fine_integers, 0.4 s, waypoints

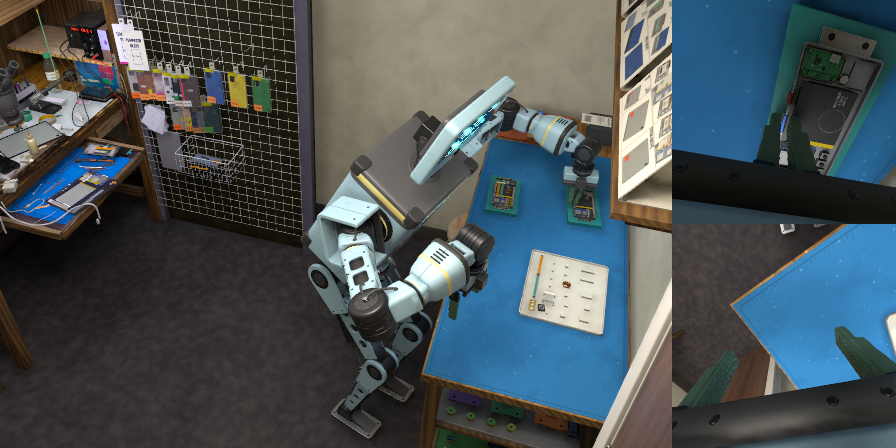R 389 -212 1057, 0 0 -100, 0 100 0, 110. L 391 603 889, 0 0 -100, 91 42 0, 9. Base. Camera 850 -1358 2329, -47 60 -65, 79 61 0
38881,-21232,105666,-5,31407,8,11000,39080,60316,88899,16934,26456,25,923,0,0,0

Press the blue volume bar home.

38886,-21236,105674,-6,31406,7,11000,39203,60105,89314,16937,26458,17,0,-12,1,2
